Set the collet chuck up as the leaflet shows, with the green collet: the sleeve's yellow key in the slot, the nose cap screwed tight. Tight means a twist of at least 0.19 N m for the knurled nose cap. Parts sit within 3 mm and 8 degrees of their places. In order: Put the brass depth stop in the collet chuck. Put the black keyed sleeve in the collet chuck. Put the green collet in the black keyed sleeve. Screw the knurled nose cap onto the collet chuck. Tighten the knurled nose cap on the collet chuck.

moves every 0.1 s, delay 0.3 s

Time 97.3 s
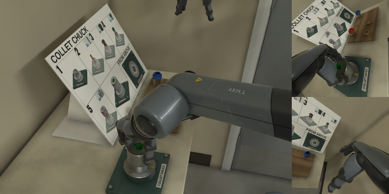C536 R542585485500600500417500555096t517487622i529606624m506607625r482607621e639557514 L497625368500600500552500414050t517487624i527419625m506420625r487458557e580552300

L500500499500507500500
L499500499500512500500
L499500499500515500500
L499500499500516500500
L499500500500516500500
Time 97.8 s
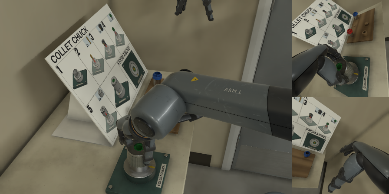C536 R542585485500600500417500555096t517487622i529606624m506607625r482607621e639557514 L497625368500600500545500411050t517486624i527419625m506420625r487458557e579552301

L499500500500517500500
L499500500500517500500
L499500500500516500500
L499500500500516500500m500510498r500499499
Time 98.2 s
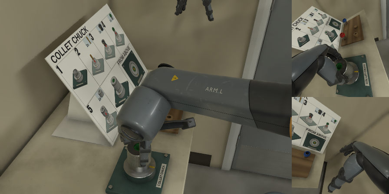C536 R542585485500600500417500555096t517487622i529606624m506607625r482607621e639557514 L497625368500600500523500403050t517487624i527419625m506420625r487458557e575551304

L499500500500517500500e486495513
L499500500500517500500
L499500499500516500500
L499500499500516500500
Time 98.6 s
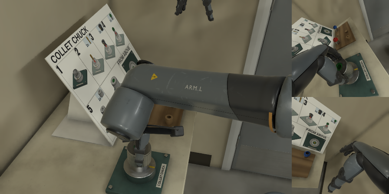C536 R542585485500600500417500555096t517487622i529606624m506607625r482607621e639557514 L497625367500600501498501400050t517487624i527419625m506420625r486457556e570550308

L499500500500513500500
L500500500500509500500
L500500500500505500500
hold
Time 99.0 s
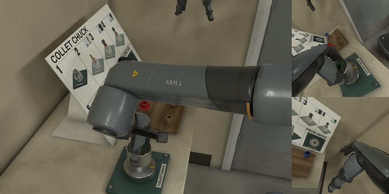C536 R542585485500600500417500555096t517487622i529606624m506607625r482607621e639557514 L497625367500600501474501403050t517486624i527419625m506419625r486457556e564549313

hold
L499501500500504500500
L499501500500508500500
L499500500500511500500
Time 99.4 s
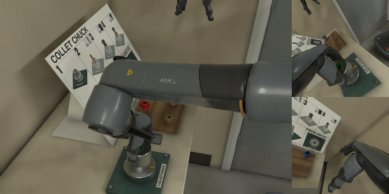C536 R542585485500600500417500555096t517487622i529606624m506607625r482607621e639557514 L497625367500600501468501405050t517486624i527419625m506419625r486457556e562549315

L499500500500514500500e490498514
L499500500500516500500
L499500500499517500500
L500500500499517500500
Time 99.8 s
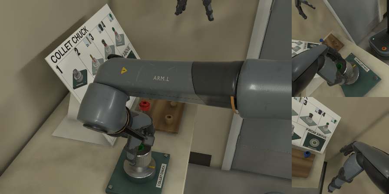C536 R542585485500600500417500555096t517487622i529606624m506607625r482607621e639557514 L497626367500600501456501410050t517486624i527419625m506419625r486457556e560549317

L500500499500516500500
L500500499500516500500t499480497
L500500500500517500500
L500500500500517500500
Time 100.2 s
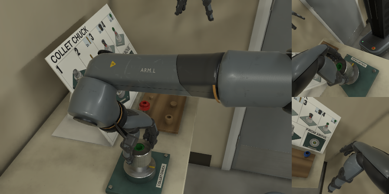C536 R542585485500600500417500555096t517487622i529606624m506607625r482607621e639557514 L497625367500600501435500424050t517486624i527419625m506419625r486457556e556549324

L499500500500516500500
L499500500499516500500
L499500501499515500500e492500514
L499500501500512500500
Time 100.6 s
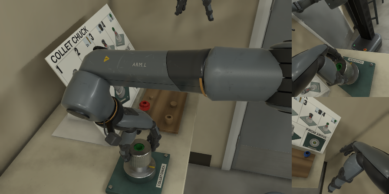C536 R542585485500600500417500555096t517487622i529606624m506607625r482607621e639557514 L497626367500600501418501443050t516486624i527419625m506419625r486457556e552550328

R500500500 L499500501500509500500t502481497
L499500501500505500500
hold
hold
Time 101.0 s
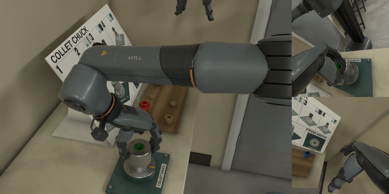C536 R542585485500600500417500555096t517487622i529606624m506607625r482607621e639557514 L497626367501600501408501461050t516486624i527419625m506419625r486457556e550551333

L500500501500504500500
L500500501500508500500
L500500501500512500500
L499500501500515501500
